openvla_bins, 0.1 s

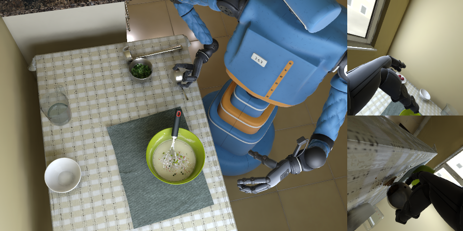R 17 -184 1797, -96 24 -15, 24 97 0, 39, tips 17 7 120, 27 81 115, 6 45 63, -14 43 56. L 241 173 1248, -89 -17 41, 38 -78 49, 96, tips 17 13 122, 29 -106 124, 6 -107 125, -18 -107 121. Camera 1658, 8 -38 -92

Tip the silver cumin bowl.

128 128 128 128 128 128 63 128 128 128 128 128 128 128 128 128 128 128 128 128 128 128 128 128 128 255 128 128 128 128 128 128 128 128 128 128 128 128
